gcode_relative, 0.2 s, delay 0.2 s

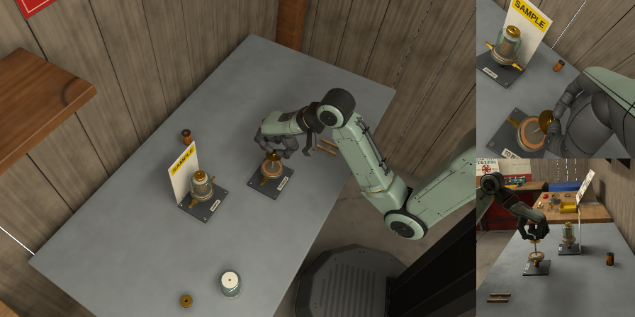R 484 -113 126, 0 0 -100, 97 -26 0, 0, tips 23 42 129, 25 66 131, 8 54 76, -13 52 67. Camera 414 503 974, 16 -55 -82, -96 -27 0

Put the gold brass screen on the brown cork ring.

G91 G1 X0.0 Y0.1 Z-1.8
